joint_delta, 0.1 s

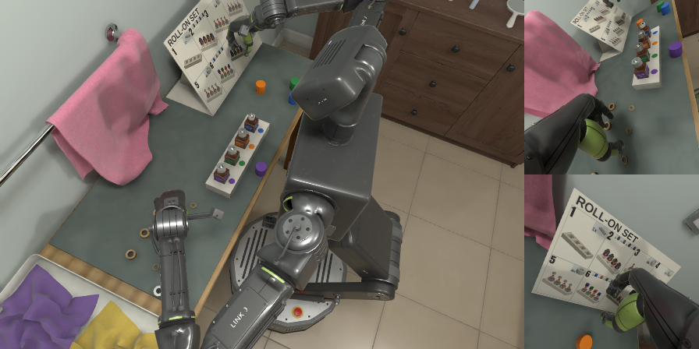R joints 58 105 -54 134 -113 69 -117, 351 -426 983, 0 1 -100, 91 -42 -1, 33, tips 15 23 124, 23 71 125, 6 71 125, -10 41 66, -21 39 60. L joints 72 69 -80 134 77 -53 4, 349 151 902, 2 1 -100, -47 88 0, 28, tips 15 -17 124, 15 -76 125, 6 -43 74, -10 -41 66, -21 -39 59. Torso joints 382. Base. Camera 95 491 1836, 7 -49 -87, -97 -25 6

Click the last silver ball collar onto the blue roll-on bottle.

R500500500500500501500501t500500500i500500500m500500501r500500500l500499500 L481572503478568529384501t500500500i500500500m500500500r500500500l500500499 B500500500
